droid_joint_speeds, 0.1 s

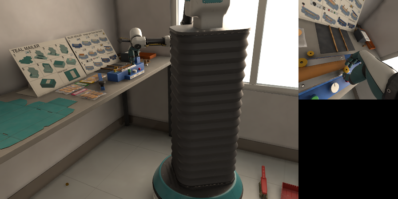R joints -7 22 100 -16 -89 84, 340 -448 866, -1 0 -100, 15 -99 0, 25, tips 16 27 124, 24 67 125, 6 67 125, -10 43 57, -22 41 51. Torso joints 459. Base. Camera 394 1232 1277, -9 -92 -38, -99 11 -5

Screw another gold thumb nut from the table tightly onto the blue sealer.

[-0.71, 0.73, 0.37, 0.84, 1.33, -1.13, 0.68, 0.000, 0.000, 0.000, 0.000, 0.000, 0.000, 0.000, 0.000, 0.000, 0.000, -0.010, 0.010, 0.000, -0.001, 0.010, 0.000, 0.000, 0.000, 0.00]
